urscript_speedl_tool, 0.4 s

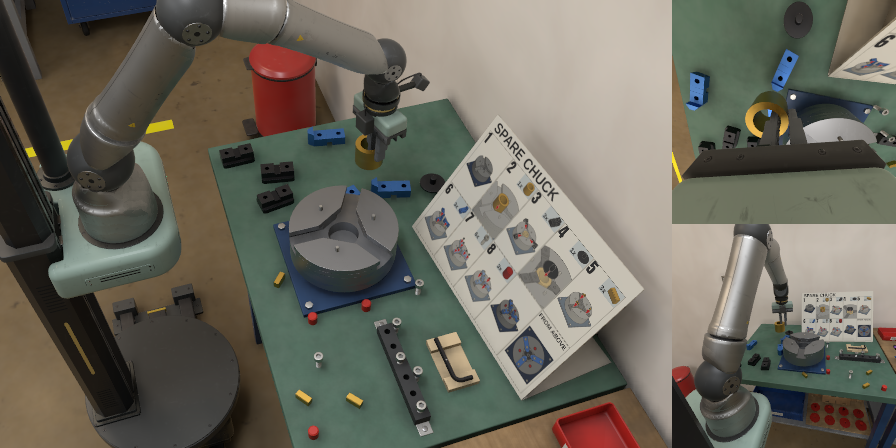R 95 991 989, 0 100 0, 56 0 -83, 12. Base. Camera 1140, 1 78 63, 100 -1 0

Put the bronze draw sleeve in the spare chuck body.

speedl(in_tool([-0.199, 0.167, -0.063, 0.01, 0.00, -0.36]), a=5)
rq_move(255)
set_base([0.000, 0.000, 0.000])
